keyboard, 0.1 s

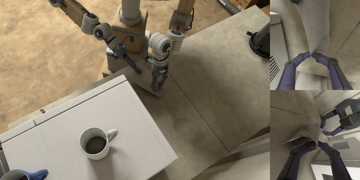R 58 836 505, 69 40 -60, -6 -80 -60, 0, tips 0 -6 147, 0 10 148. L 158 845 429, 13 95 -27, 69 11 72, 0, tips 0 -3 143, 0 -18 145. Camera 1837, 5 90 44, 100 -5 0

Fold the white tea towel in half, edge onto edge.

R> d14 r9 w16 k2 q1 j1 L> d13 r8 w14 k1 j1
